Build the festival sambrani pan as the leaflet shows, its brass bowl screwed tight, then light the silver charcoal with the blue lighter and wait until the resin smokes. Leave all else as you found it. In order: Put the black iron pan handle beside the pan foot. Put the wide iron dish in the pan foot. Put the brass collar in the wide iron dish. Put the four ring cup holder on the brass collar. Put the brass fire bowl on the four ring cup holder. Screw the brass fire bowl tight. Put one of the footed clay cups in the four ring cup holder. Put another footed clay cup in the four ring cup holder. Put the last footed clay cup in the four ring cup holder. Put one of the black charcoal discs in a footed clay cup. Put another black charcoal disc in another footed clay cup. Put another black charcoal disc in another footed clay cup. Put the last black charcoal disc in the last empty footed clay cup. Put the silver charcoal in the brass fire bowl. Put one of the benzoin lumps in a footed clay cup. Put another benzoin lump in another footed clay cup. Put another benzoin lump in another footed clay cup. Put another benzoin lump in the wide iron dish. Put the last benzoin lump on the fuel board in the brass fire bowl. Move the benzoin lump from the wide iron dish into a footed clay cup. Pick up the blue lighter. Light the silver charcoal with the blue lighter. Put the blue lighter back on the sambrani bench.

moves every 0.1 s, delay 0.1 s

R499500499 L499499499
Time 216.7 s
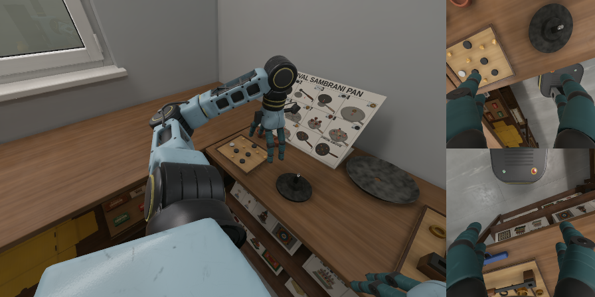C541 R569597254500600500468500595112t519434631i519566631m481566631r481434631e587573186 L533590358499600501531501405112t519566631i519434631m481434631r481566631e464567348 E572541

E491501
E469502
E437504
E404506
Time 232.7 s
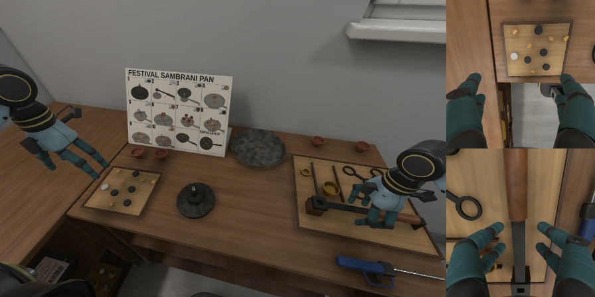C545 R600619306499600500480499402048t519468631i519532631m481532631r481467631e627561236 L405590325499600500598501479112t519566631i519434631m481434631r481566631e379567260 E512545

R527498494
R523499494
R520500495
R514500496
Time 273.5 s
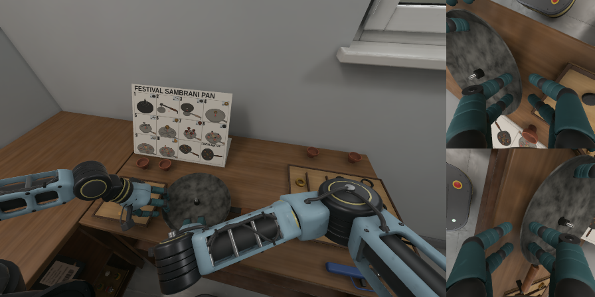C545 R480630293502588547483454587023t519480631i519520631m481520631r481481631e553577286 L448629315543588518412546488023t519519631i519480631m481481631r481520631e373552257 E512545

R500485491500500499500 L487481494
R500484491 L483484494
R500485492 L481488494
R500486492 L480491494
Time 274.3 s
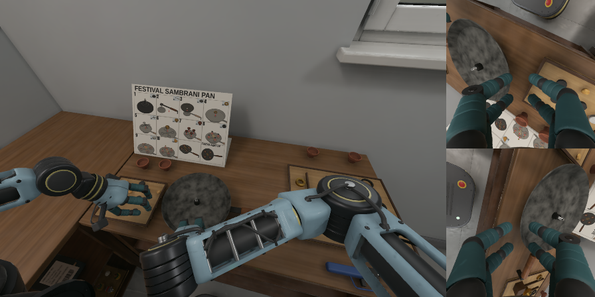C545 R479621289502588547483454587023t519480631i519520631m481520631r481481631e551575286 L436621312544588518412546488023t519519631i519480631m481481631r481520631e372545243 E512545

hold
hold
L500499499
hold
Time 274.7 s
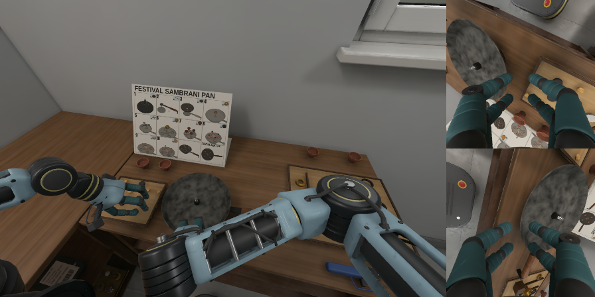C545 R479621289503588547483454587023t519480631i519520631m481520631r481481631e551575286 L435621312544588518412546488023t519519631i519480631m481481631r481520631e372545242 E512545

hold
R506499502499501501500e505492503
R513498506498502501500e513485505
R524497513496503501500e527484505
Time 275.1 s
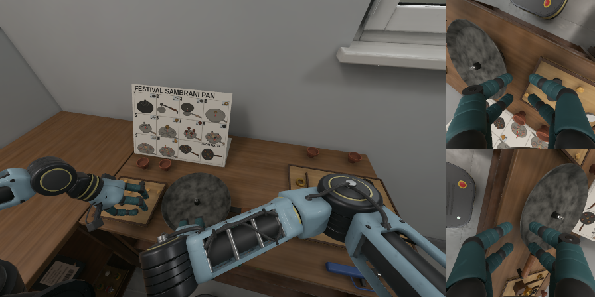C545 R480621289503589546484455588023t519480631i519520631m481520631r481480631e551575286 L435621311544588518412546488023t519519631i519480631m481481631r481520631e372545242 E512545

R533496519495504502500e539489502
R541496525493505502500e548493498
R545495528492505502500e552495494
R548494529492506502500e553495491 Le500502499
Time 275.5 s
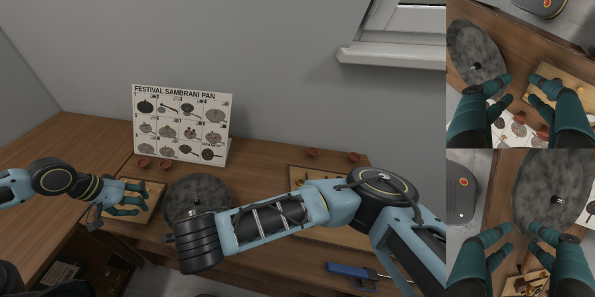C545 R493620297503592539489461592023t519480631i519520631m481520631r481480631e567570287 L435621311544588518412546488023t519519631i519480631m481481631r481520631e372545242 E512545

R548494530492506503500e551495488
R549494530492506503500
R550494530492506502500
R550495530492506502500
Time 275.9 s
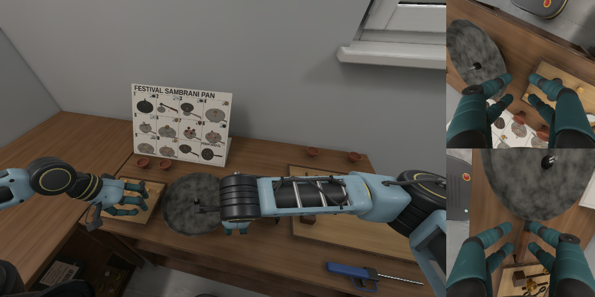C545 R506618306502595531496469595023t519480631i519520631m481520631r481480631e580569284 L435620311544588518412546488023t519519631i519480631m481481631r481520631e372545242 E512545

R550497530492506502500
R549500530492506502500
R548502529493505502500
R548505529494505501500
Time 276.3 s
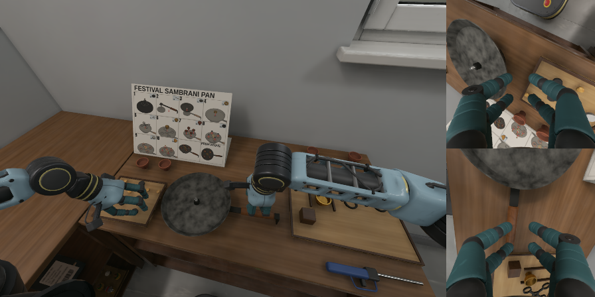C545 R522617316501598522503478598023t519480631i519520631m481520631r481480631e592567278 L435620311544588518412546488023t519519631i519480631m481481631r481520631e372545241 E512545

R548508529494505501500
R548510530495505500500
R548511530495505500500
R548511530495505500500
